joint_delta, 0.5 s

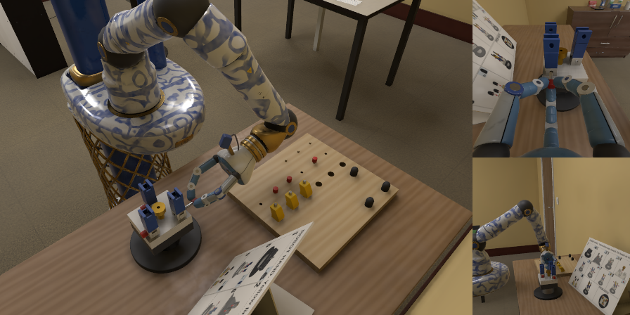R joints 2 53 28 108 -76 99 -75, 462 -85 111, -3 -95 -31, -87 18 -47, 8, tips 0 -13 146, 11 6 146, -9 5 145. Torso joints 570. Base. Camera 873 -322 704, -54 45 -71, 66 75 -2

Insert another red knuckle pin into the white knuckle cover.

R510495493509491490498492t500511495i488489492m508495495 B500500500
